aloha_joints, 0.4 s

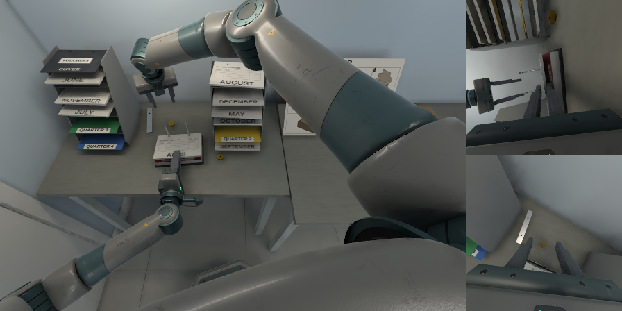R joints 91 -2 -120 54 -91 53 -121, 817 34 142, 37 2 -93, 6 -100 1, 61. L joints 23 27 -74 104 -50 -58 -2, 610 36 52, 96 -22 -19, -19 5 -98, 15. Torso joints 742. Base. Camera 124 -21 715, 53 -18 -83, -31 -95 0
[0.408, 0.463, -1.288, 1.821, -0.871, -1.009, -0.040, 0.12, 1.592, -0.031, -2.101, 0.949, -1.587, 0.928, -2.120, 0.48, 0.742, 0.000, 0.000, 0.000]

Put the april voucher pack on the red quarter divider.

[0.382, 0.479, -1.291, 1.858, -0.888, -1.026, -0.046, 0.15, 1.592, -0.031, -2.101, 0.951, -1.587, 0.928, -2.119, 0.48, 0.742, 0.000, 0.000, 0.000]
